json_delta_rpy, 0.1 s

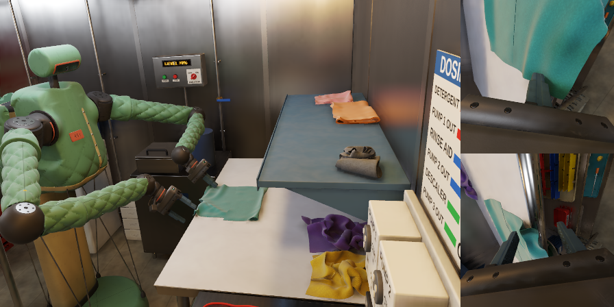R 688 -120 908, 74 18 -65, -63 -15 -76, 70. L 714 139 917, 72 4 -69, -69 -4 -72, 0. Base. Camera 1308 -1341 1646, -30 89 -34, 95 30 -8

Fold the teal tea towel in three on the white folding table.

{"right": {"position": {"x": -0.9, "y": -3.6, "z": 2.2}, "rotation": {"roll": -0.1, "pitch": 0.4, "yaw": 0.0}}, "left": {"position": {"x": 0.0, "y": -0.1, "z": 3.3}}}
